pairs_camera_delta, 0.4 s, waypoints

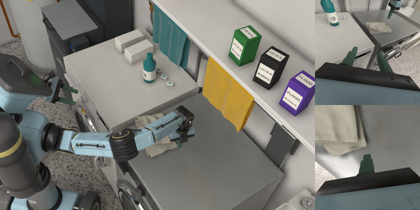R 101 180 1618, -3 64 77, 96 -21 21, 0. L -395 -37 1671, 88 32 35, -6 81 -58, 58. Camera 1422, 3 -64 -77

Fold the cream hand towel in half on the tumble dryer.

R: position x=-106 y=+33 z=+2 rotation rx=+0.8 ry=-1.8 rz=-1.1 grip=+1 | L: position x=+0 y=+0 z=+0
